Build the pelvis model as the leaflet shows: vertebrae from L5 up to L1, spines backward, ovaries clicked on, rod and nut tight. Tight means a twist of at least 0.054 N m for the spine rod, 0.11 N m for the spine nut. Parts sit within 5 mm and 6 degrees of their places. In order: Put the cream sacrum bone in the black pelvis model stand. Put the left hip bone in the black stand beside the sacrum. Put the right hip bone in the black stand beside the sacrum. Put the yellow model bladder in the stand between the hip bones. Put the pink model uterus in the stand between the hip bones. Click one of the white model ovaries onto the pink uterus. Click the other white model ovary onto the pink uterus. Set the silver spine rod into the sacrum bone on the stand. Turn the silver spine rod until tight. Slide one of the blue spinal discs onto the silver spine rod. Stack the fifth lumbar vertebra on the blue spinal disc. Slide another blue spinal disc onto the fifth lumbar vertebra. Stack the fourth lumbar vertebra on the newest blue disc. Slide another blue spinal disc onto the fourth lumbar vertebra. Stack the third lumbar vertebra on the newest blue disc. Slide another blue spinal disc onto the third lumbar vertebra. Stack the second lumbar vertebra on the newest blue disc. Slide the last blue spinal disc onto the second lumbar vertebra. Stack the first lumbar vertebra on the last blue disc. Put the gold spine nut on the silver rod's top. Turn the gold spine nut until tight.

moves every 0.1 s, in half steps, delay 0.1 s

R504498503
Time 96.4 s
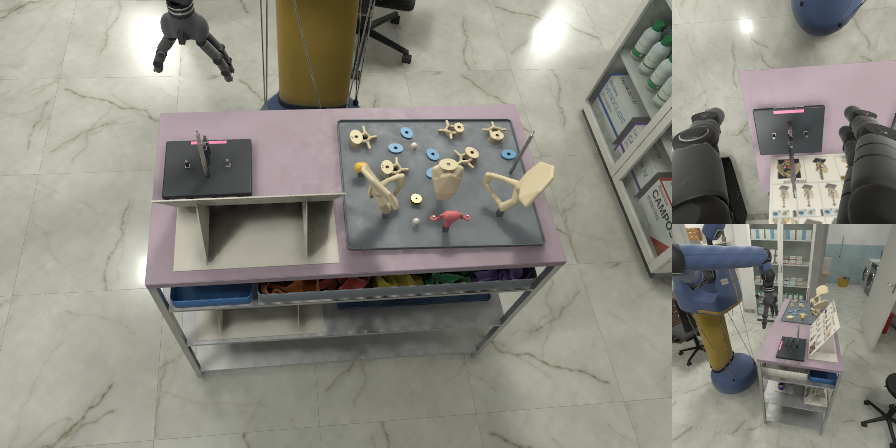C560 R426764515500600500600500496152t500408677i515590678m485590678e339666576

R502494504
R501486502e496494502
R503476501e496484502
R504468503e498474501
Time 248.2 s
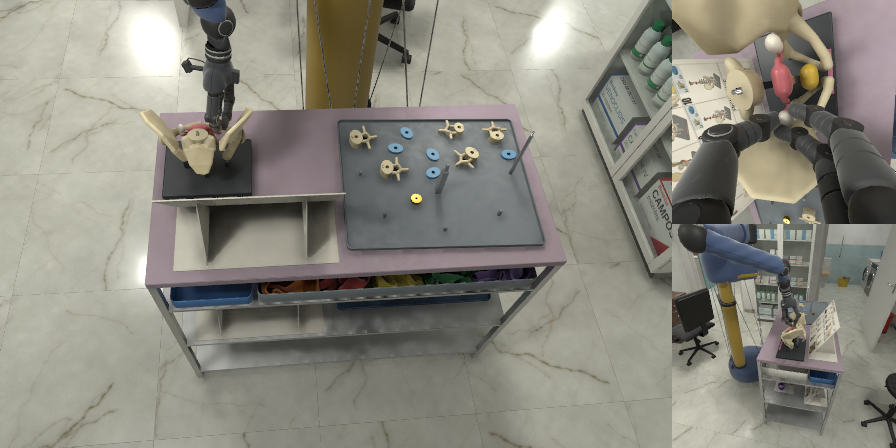C560 R444775480492596473517529594000t500485676i515514677m485497672e383653579

hold
hold
R503496501
R503492501i500479490m500502501
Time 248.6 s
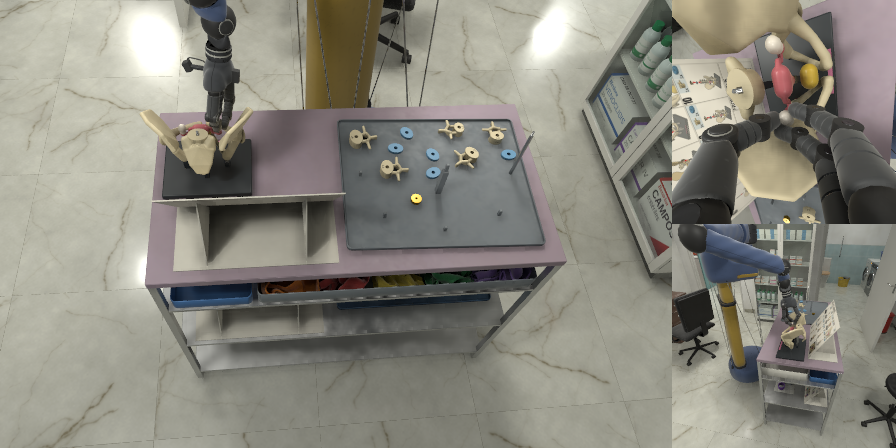C560 R444775480492596473517528594000t500485676i515515678m485498673e383652579

R503490501
R503492501
R503494501
hold
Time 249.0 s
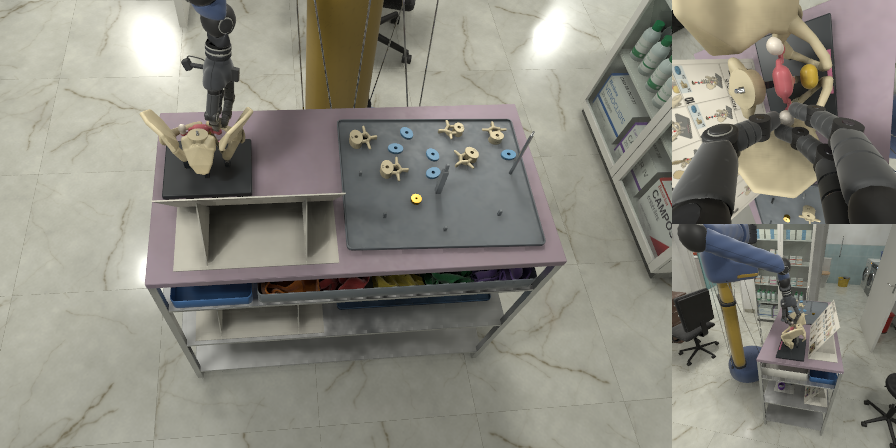C560 R444774480492596473517528594000t500485676i515515678m485498673e383652579

Rm500502502
hold
Rt500514494i500481492m500504503
Rt500511496i500483493m500506504
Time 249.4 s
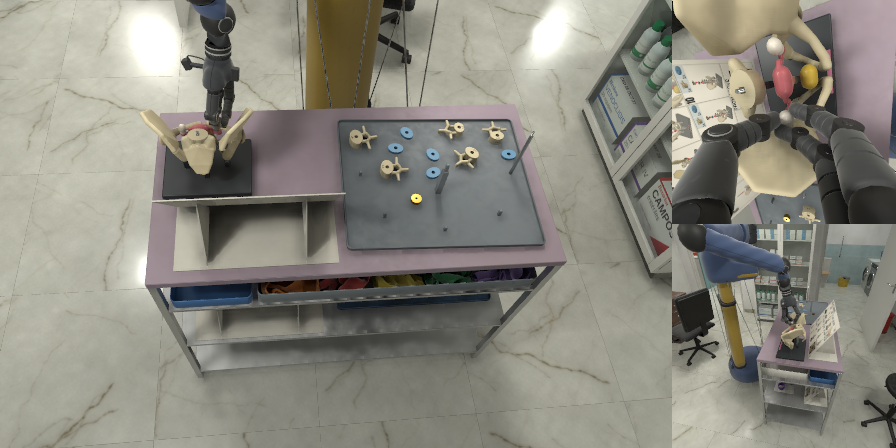C560 R444773480492596473517528594000t500485676i515515678m485498673e383652579

R505498502498498501500t500509497i500485494m500508504
R508498502t500508497i500486494m500509504
R508498502t500507497i500487495m500509504
R507500501i500488495m500509504
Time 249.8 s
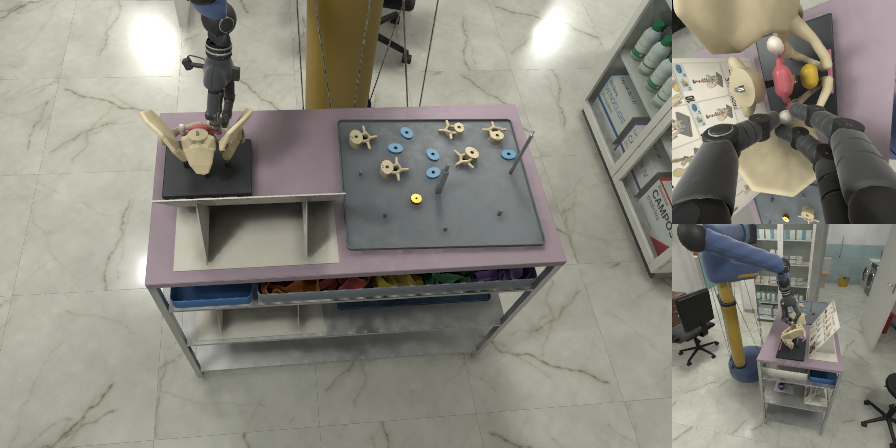C560 R445773480492596472516529594000t500484676i515515678m485499674e383652580

R506502499t500506498
hold
R503502501t500505498i500489496
R501502502
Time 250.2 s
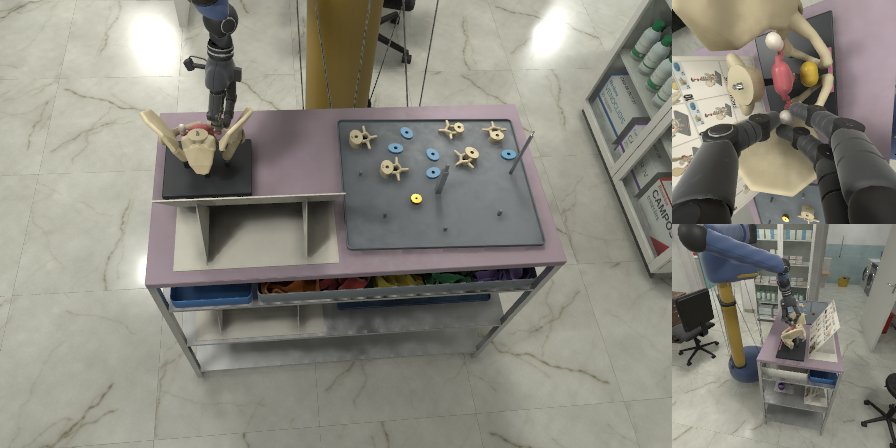C560 R445774480492596472516529594001t500484677i515516678m485500674e383652579

R500502500m500508504
R502502499m500509504
hold
R503498501
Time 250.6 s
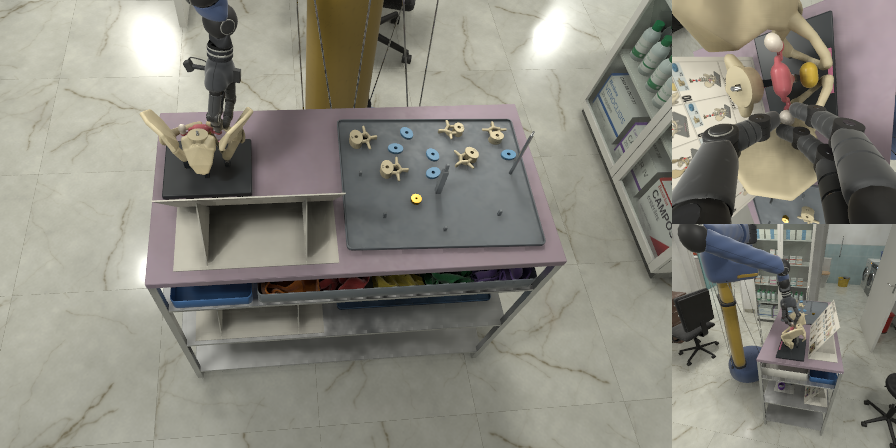C560 R445775480492596472516529594001t500484677i515516678m485500675e383652579

hold
R503498501
hold
Rt500504498i500490496
R502500499
Rt500503499i500491497
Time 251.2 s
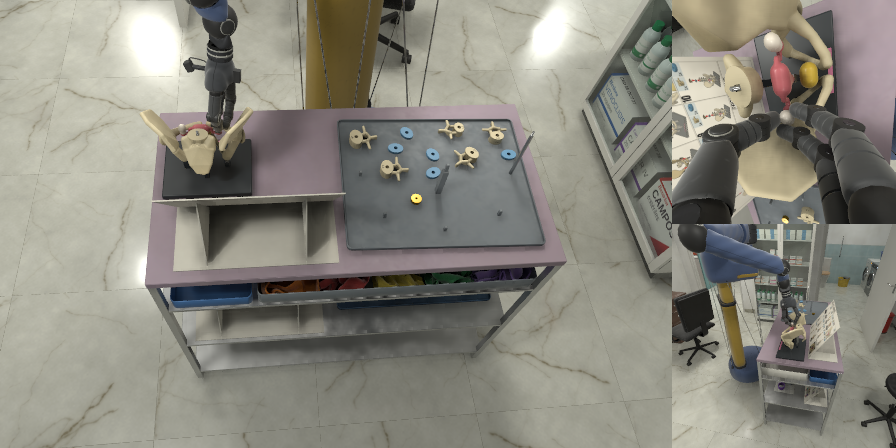C560 R445775480492596472516529594002t500484677i515516678m485501675e383652579

R503502501
R503502501t500502499i500493498m500506502
Rt500501499i500498499m500501500
Rt500499500i500501500m500499499
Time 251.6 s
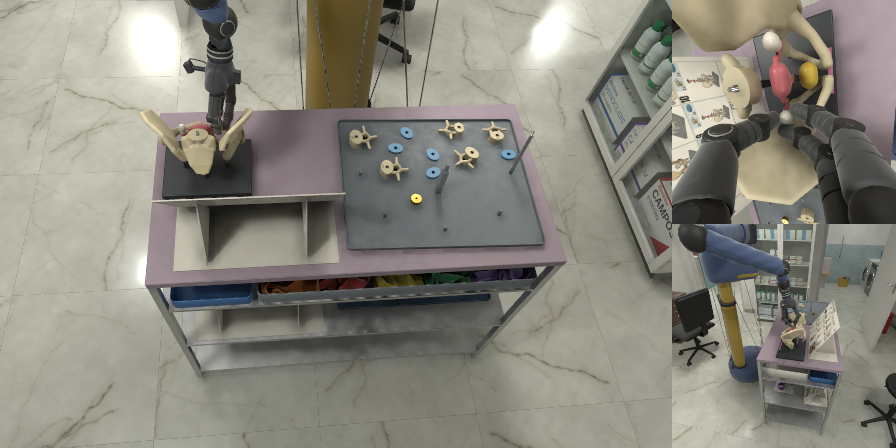C560 R444776480492596472516529594003t500484677i515516678m485502675e383652579

Rt500498500i500502500m500501500
Rt500497500i500503500m500503500
Rt500496500i500504500m500505501
Rt500496500i500505499m500517502
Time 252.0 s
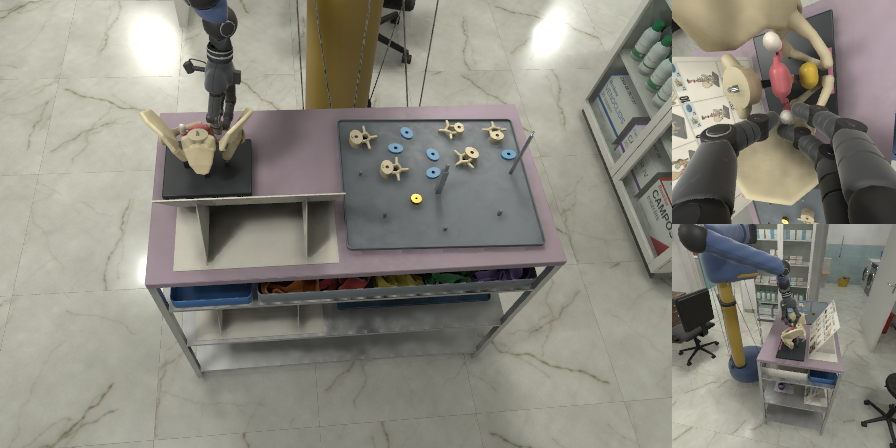C560 R444776480492596472516529594008t500481677i515520679m485503675e383652579

Ri500505499m500521503
Rm500522503
Rt500499500m500518503
Ri500496498m500515502
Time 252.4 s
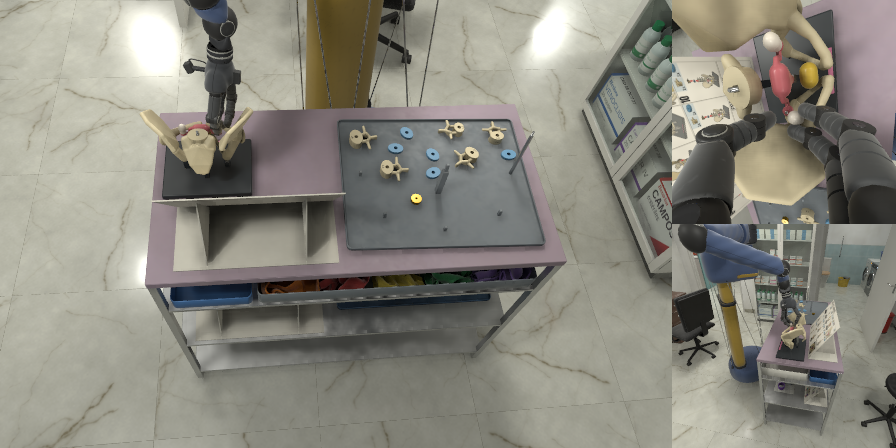C560 R444776480492596472516529594024t500478677i515529679m485520677e383652579

R500498500i500494498m500511502
R498498501499500498500i500491498m500509502
R497498499i500490498m500507502
R496496500500500496500i500489498m500506503
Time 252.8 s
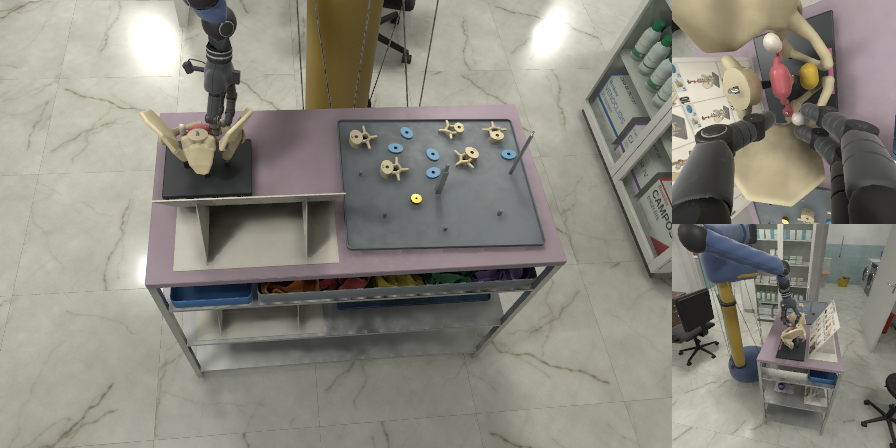C560 R444776480492596472516529594028t500478677i515531679m485525677e383652580

R495496498m500498501e500512518
R497496499i500498501m500492499
R500496500499500498500i500500501m500491499
hold
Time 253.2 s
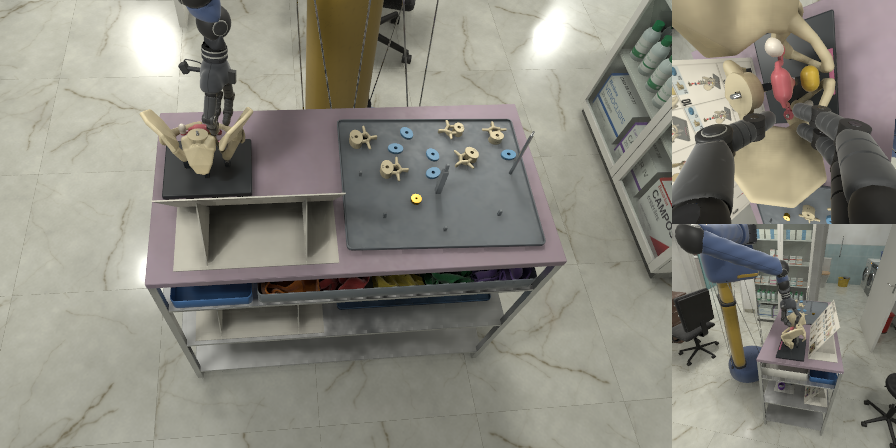C560 R443776480494596472517529594023t500477677i515521678m485526679e383654583

Rm500496499
R504498500
Rt500505500i500496500m500494500
Rm500495500
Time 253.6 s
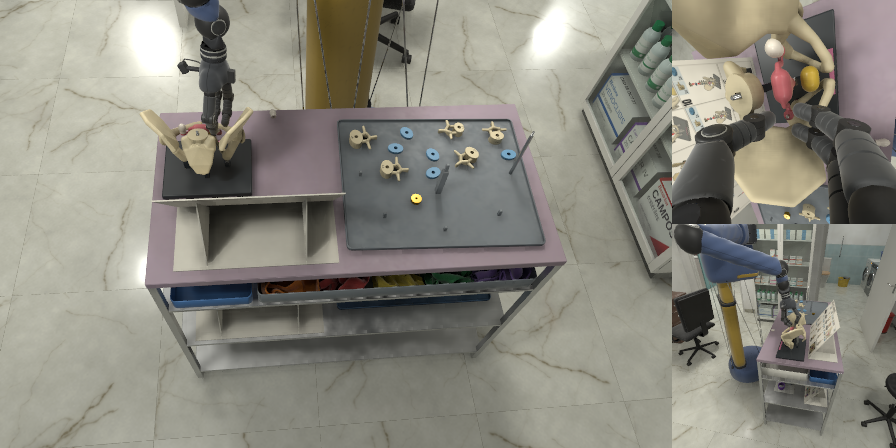C560 R442776480495596471517529594021t500477677i515521678m485521678e383654584

Rt500505500i500495500m500495500
Rt500505500i500495500m500494500
Rt500505500i500495500m500495500
Rt500505500i500495500m500495500
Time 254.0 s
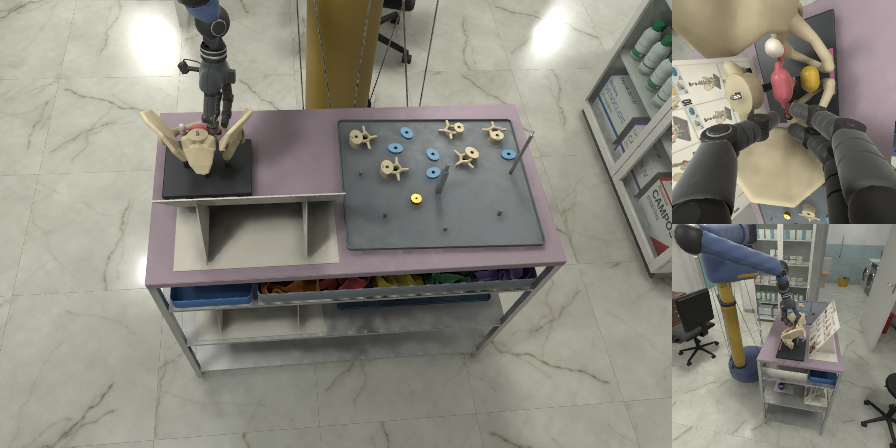C560 R442776480495596471517529594008t500484677i515515678m485514678e383654584

Rt500505500i500495500m500494500
Rt500505500i500495500m500495500
Rt500504500i500495500m500496500
Rt500503499i500498499m500497499
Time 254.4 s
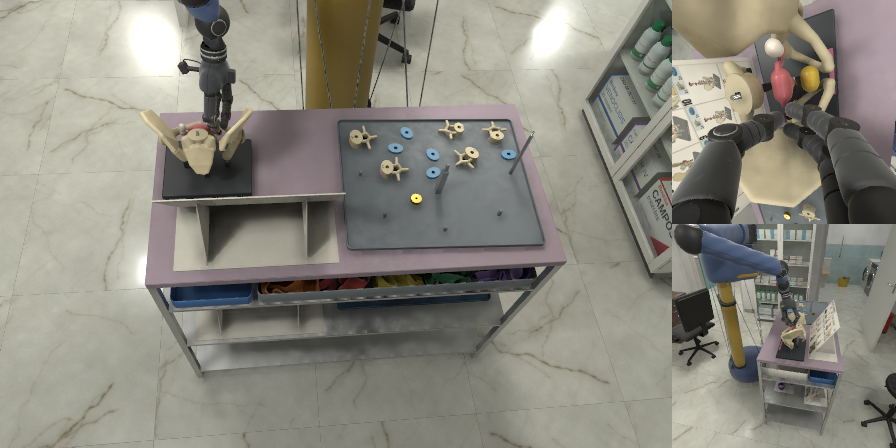C560 R443776480495596471517529594000t500490677i515509678m485508678e383654584

Rt500505498i500496498m500496498
hold
Ri500497499m500496498
Rm500497499
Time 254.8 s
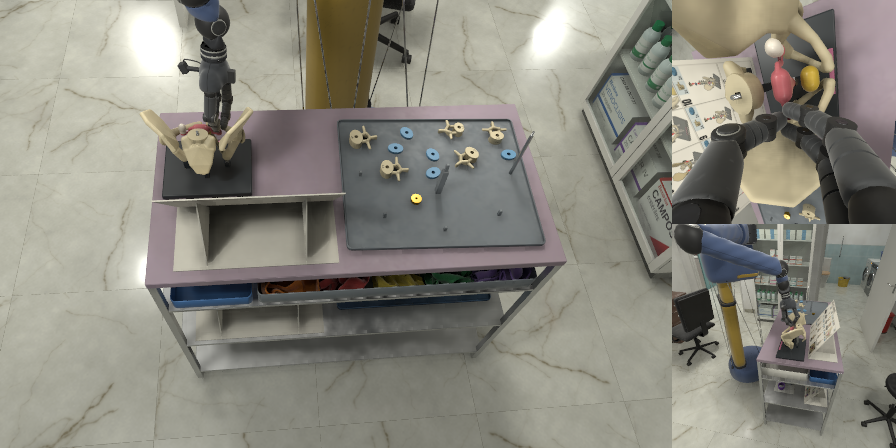C560 R443776480495596471517529594000t500493676i515507677m485506677e383654584

hold
Rt500504498i500497499m500496499
R503500501t500508496i500494498m500493497
R503504501t500512494i500491496m500491496
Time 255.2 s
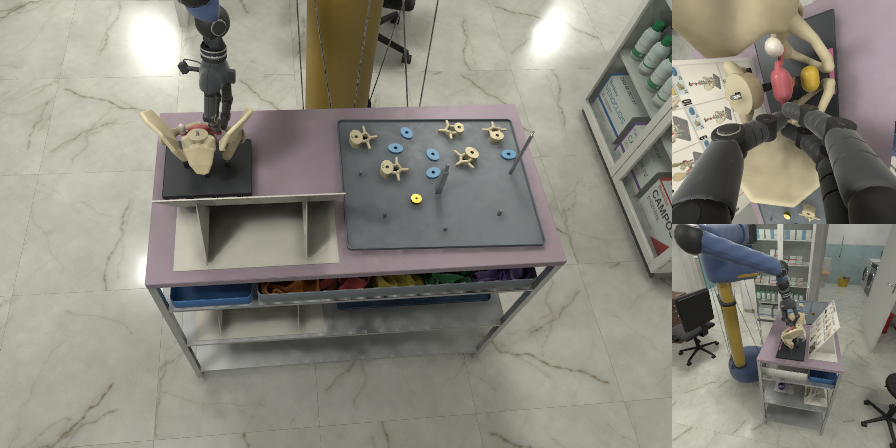C560 R443776480495596471517529594000t500493676i515506677m485506677e383654584

R503506501m500491496
R503504501t500507497i500495498m500494498
R503498501t500503499i500498500m500497499
R502490499t500502499i500499500m500498499
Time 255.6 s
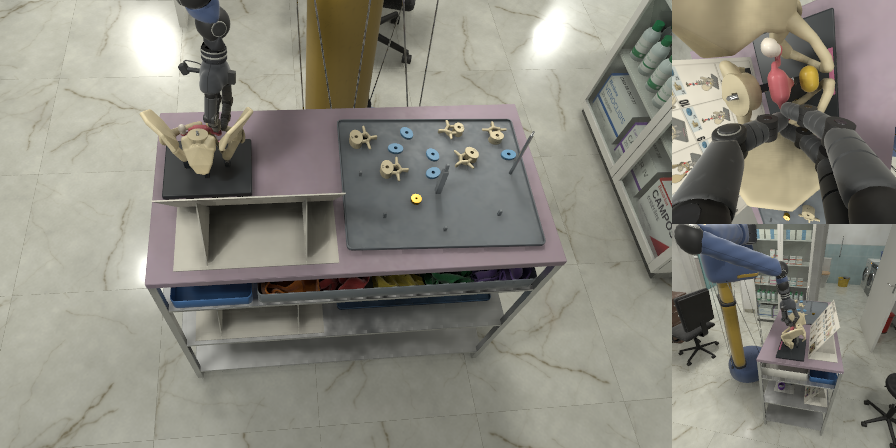C560 R443777480495596471517529594000t500494675i515505677m485505677e383654584

R502484499
R503482501t500502499i500499499m500498499
Rt500504499i500498499m500497499
Rt500505498i500497499m500496499
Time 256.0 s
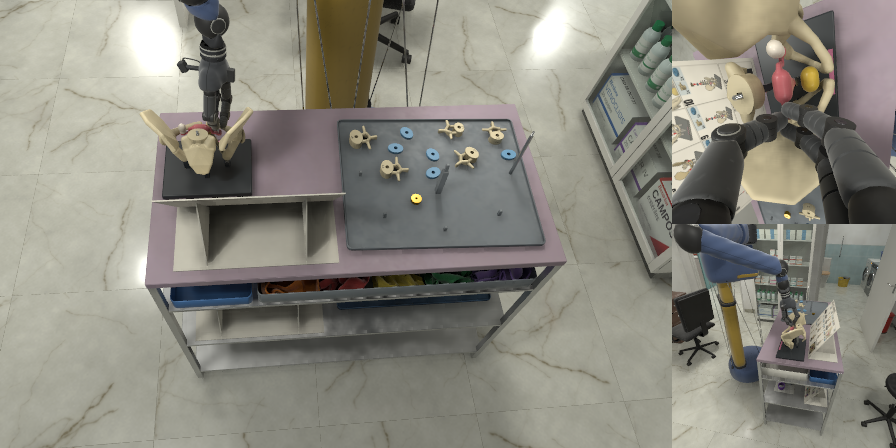C560 R442774480495596471517529594000t500493676i515506677m485506677e383652584

hold
Rt500504498
hold
hold
Rm500496498
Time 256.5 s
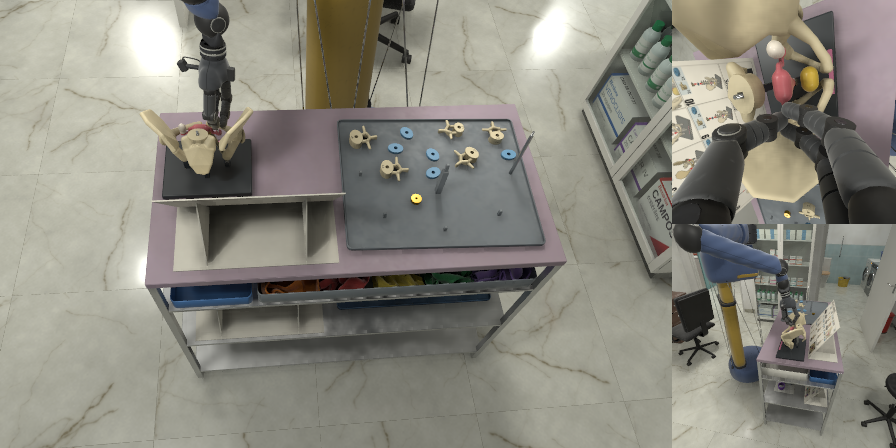C560 R442775480495596471517529594000t500494676i515506677m485505678e383652584

Rt500505498i500496499
Rm500495498
Rt500506497i500496498
Rt500505498i500497498m500496498
hold
Rt500506497i500496498m500495498
Rt500507497i500495498
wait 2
Rt500506497
Ri500496499
R504496500
R504494500t500505498m500495498
R504492500t500504498m500496498
R504494498i500497498
Rt500504498
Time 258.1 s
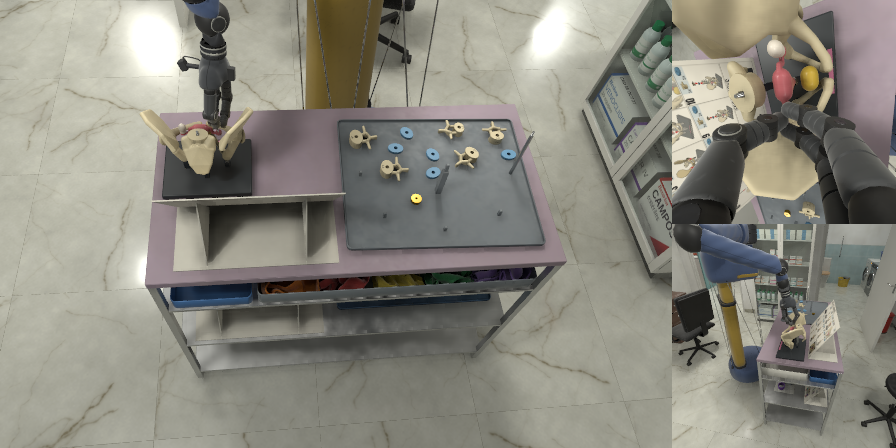C560 R443774480495596471517529594000t500494676i515506677m485505678e383652584

R502496499t500505497i500496498
Rt500507497i500495498m500494498
Rt500508496i500494498m500494497
Rm500493497
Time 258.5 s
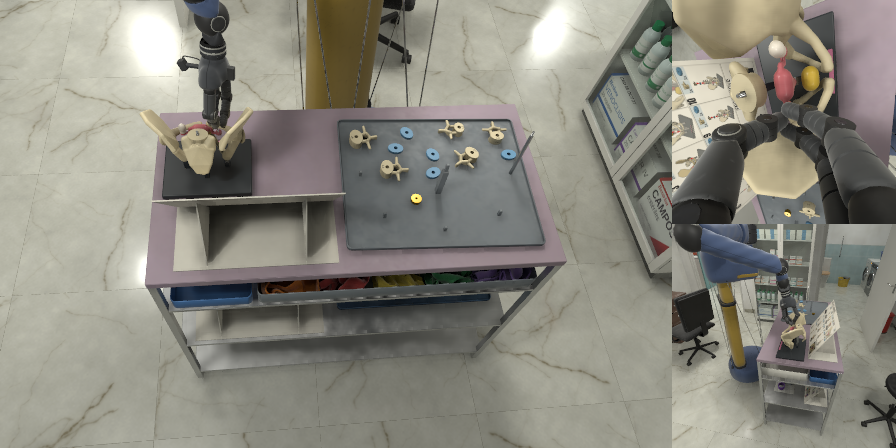C560 R442773480495596471517529594000t500494675i515505677m485505677e383652584

Rt500507497i500495498m500494497
Rm500495498
Rt500506497
hold
Ri500496498
hold
Ri500495498
Rt500507497
hold
hold
Rt500506497
Ri500496498
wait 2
Ri500495498
Rt500507497
hold
Rt500506497
R504498500t500505498i500496499m500496498
R505498497t500504498i500497499
R505500497t500503499m500497499e500512496
R505500497i500498499
R505500497t500503499
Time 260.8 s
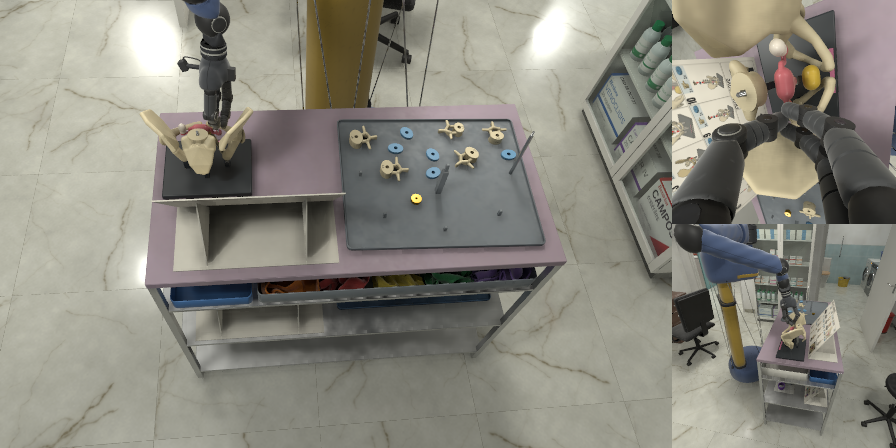C560 R443774480495596471517529594000t500494676i515506677m485505678e383653584

R504502498t500502499m500498499
R503504501i500499499
R503502501
R500500500t500503499i500498499
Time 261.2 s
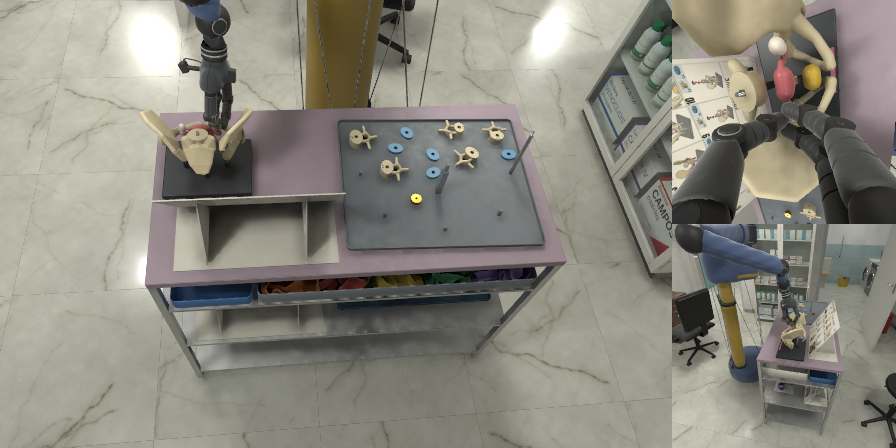C560 R443775479495596471517529594000t500494676i515506677m485506678e383653583

R500500500m500497499
Rt500504499
hold
hold
hold
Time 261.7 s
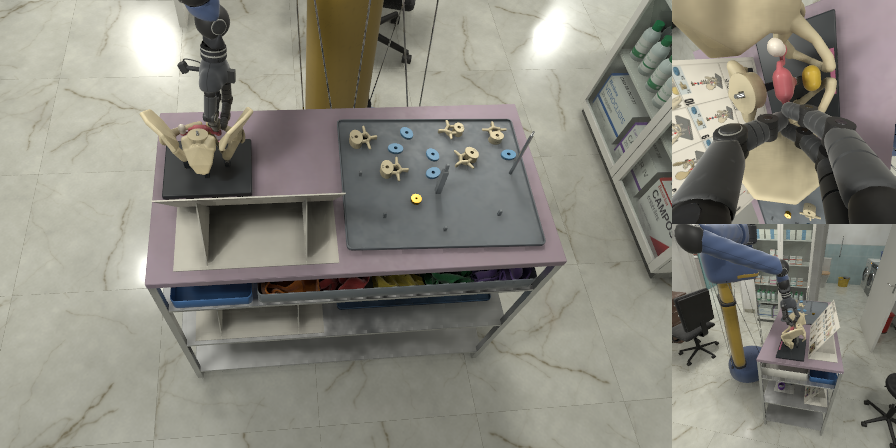C560 R443775479495596471517529594000t500494676i515506677m485506678e383653583

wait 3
R504500498
R504502498
R504502500
Rt500503498
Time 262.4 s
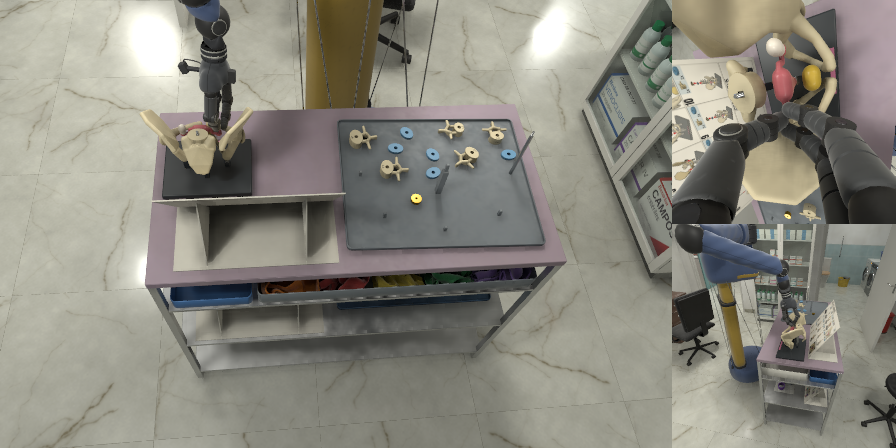C560 R443775479495596471517529594000t500495676i515507677m485506678e383653583

Rt500498499i500501500m500501499
R502500499t500489500i500509500m500509500
Rt500484501i500513501m500513500
Rt500486501i500513501m500513501
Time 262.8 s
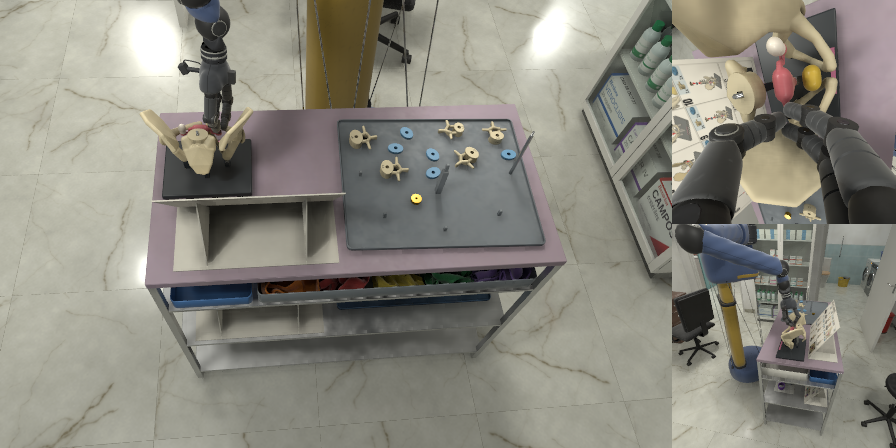C560 R443776479495596471517529594005t500485676i515513678m485512678e383653583

hold
Ri500503500
Rm500502500
hold
hold
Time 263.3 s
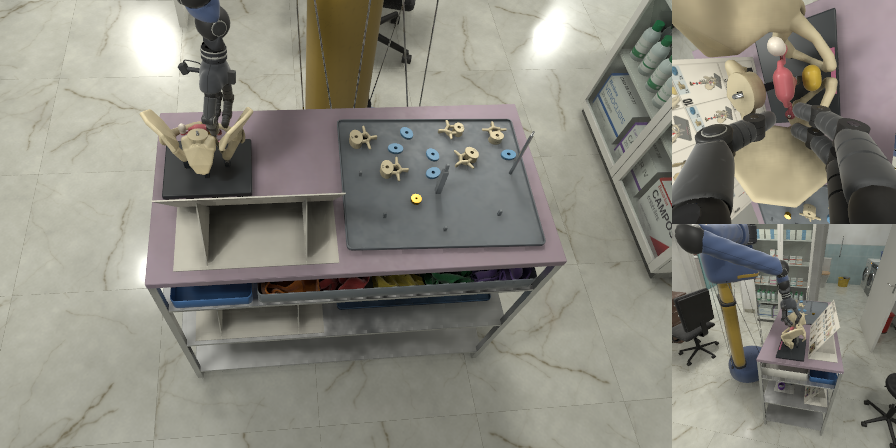C560 R443776479495596471517529594021t500478677i515521678m485521678e383653583

R503498501
hold
Rt500504500i500495500m500495500
R503496501t500505500
Rt500505500i500495500m500495500
R503498501t500505500i500494500m500494500
Rt500505500i500495500m500495500
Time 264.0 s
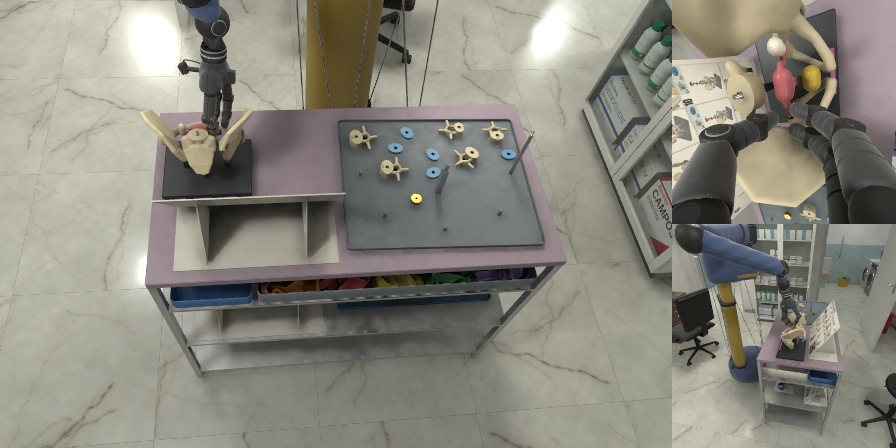C560 R443776479495596471517529594012t500482676i515516678m485517678e383653583

Rt500505500i500494500m500494500
Rt500505500i500494500m500494500
Rt500505500i500495500m500495500
Rt500501499i500498499m500498499
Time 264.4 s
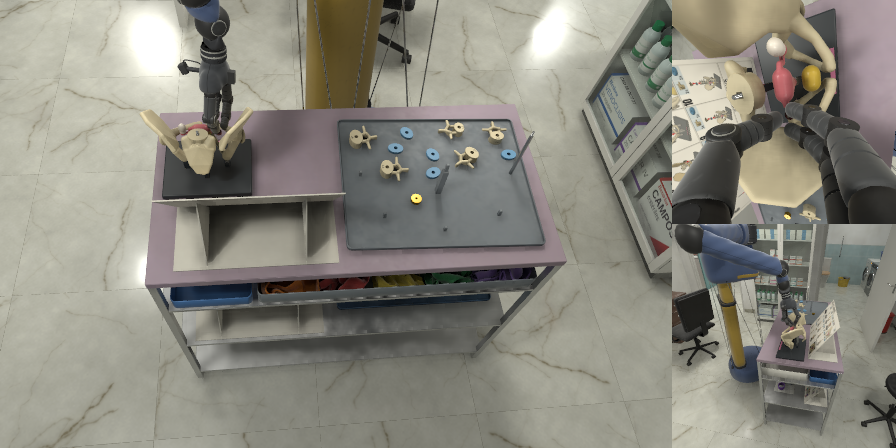C560 R443776479495596471517529594000t500489677i515509679m485509679e383653583

Rt500504498i500496498m500497498
Rm500497498
Ri500497499
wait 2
R503500501
R504504500
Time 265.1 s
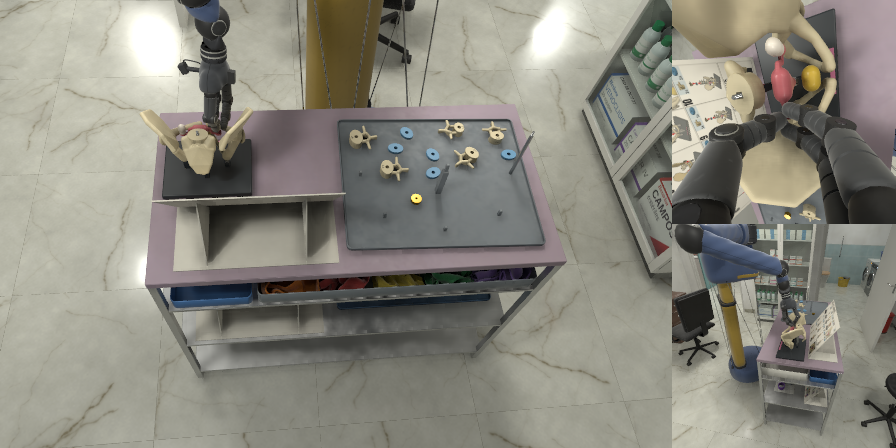C560 R443776480495596471517529594000t500492675i515507677m485506677e383653583

R503506501
hold
R500498500
R502492499
